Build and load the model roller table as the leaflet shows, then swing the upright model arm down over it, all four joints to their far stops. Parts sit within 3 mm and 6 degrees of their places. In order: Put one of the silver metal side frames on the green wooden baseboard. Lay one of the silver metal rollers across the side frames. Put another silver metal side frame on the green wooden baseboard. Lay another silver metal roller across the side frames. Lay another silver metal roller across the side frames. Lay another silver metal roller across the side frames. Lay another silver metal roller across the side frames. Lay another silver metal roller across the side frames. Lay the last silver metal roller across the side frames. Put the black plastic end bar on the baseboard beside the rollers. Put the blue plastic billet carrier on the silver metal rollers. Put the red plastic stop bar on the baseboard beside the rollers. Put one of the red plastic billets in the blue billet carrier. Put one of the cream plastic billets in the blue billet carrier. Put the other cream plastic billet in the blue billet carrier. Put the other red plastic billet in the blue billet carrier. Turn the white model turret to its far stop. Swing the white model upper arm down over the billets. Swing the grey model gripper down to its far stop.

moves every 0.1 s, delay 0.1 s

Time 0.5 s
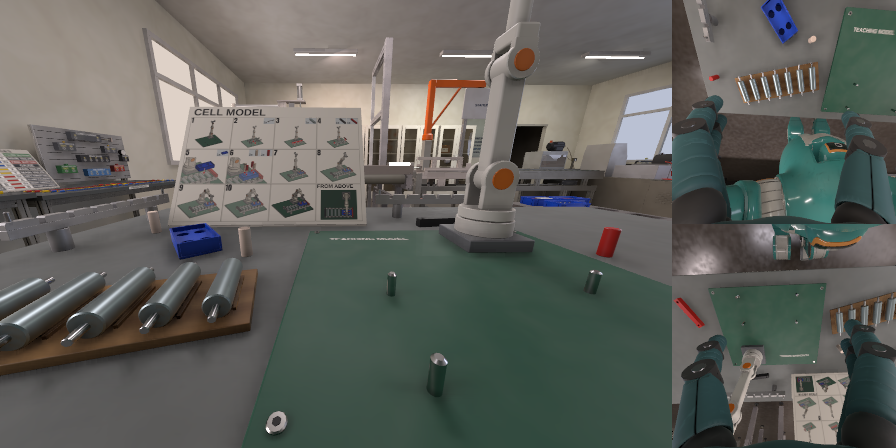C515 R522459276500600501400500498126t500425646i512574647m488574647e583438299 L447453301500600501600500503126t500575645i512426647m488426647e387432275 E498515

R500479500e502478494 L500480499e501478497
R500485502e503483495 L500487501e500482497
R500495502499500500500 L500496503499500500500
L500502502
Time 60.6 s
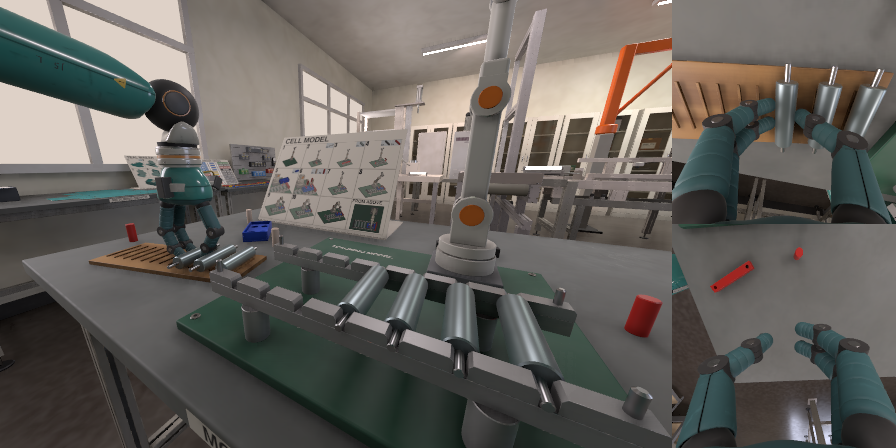C515 R597493281500600500549500587024t500479645i512520646m488519646e631437214 L436538345500600500597500475019t500519645i512483646m488483646e392463287 E498515

Lt500479491i500515494m500514494
L500500500t500478489i500516493m500516493
L500498500
L500493500t500478489i500518493m500517493
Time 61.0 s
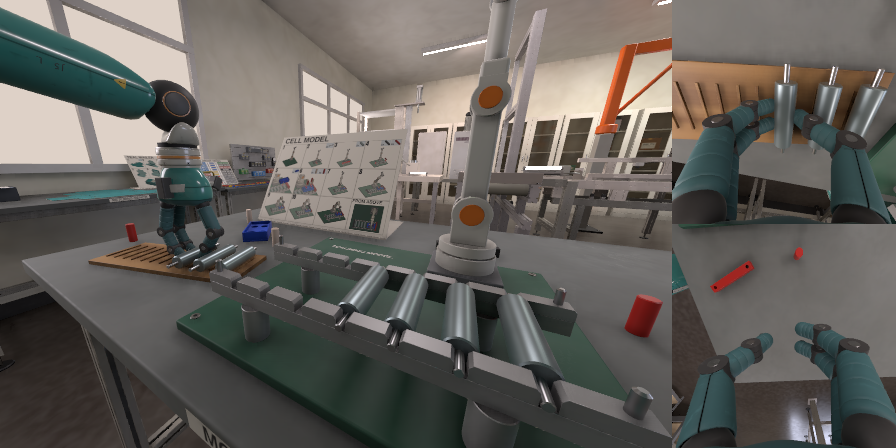C515 R597493281500600500549500587024t500479645i512520646m488519646e631437214 L436539345500600500597500475016t500517644i512484645m488484645e392463287 E498515

L500487500t500478490m500518493
L504481497500501499500
L508476494499502498500
L515467490499503497500e500481497
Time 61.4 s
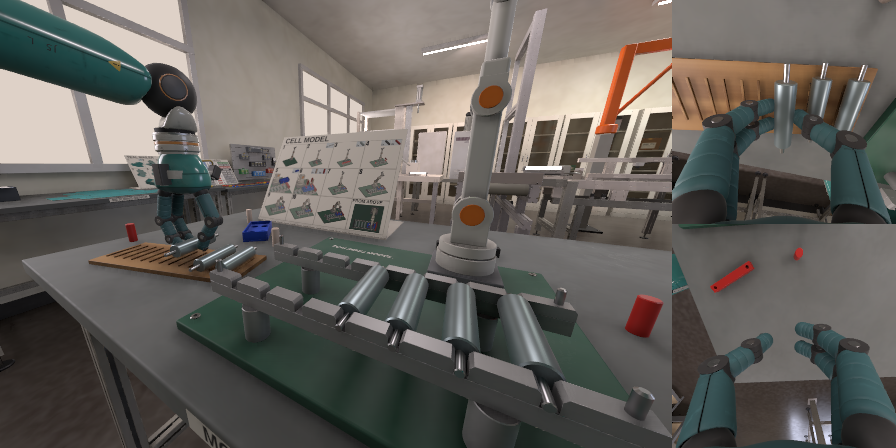C515 R597493281500600500549500587024t500479645i512520646m488519646e631437214 L437532344501600500597499474016t500517644i512484646m488484645e392461286 E498515

L522459486499504497500e501479497
L531463480498505496500e503484499
L539474474497505495500e506489502
L544485470498505495500
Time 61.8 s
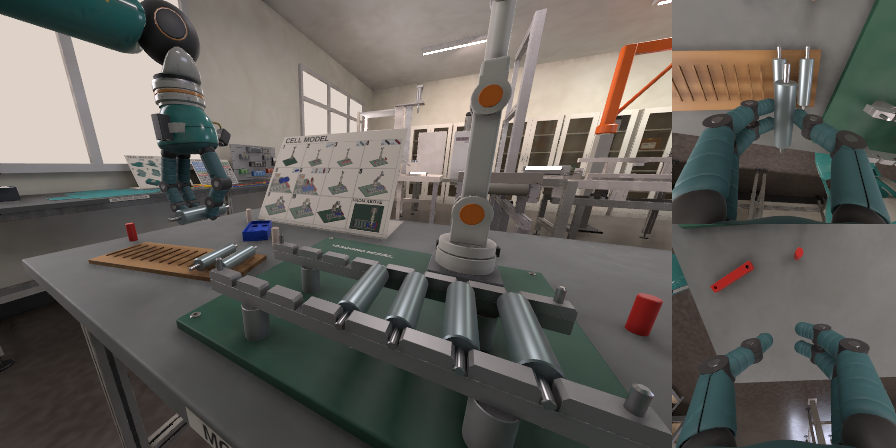C515 R597493281500600500549500587024t500479645i512520646m488519646e631437214 L448517337506600498595493468015t500517644i512484646m488484645e392453285 E498515

L546494467498505496500
L548498466498505495500t500479490i500517493m500517493
L549500467498505495500
L549503466497505495500
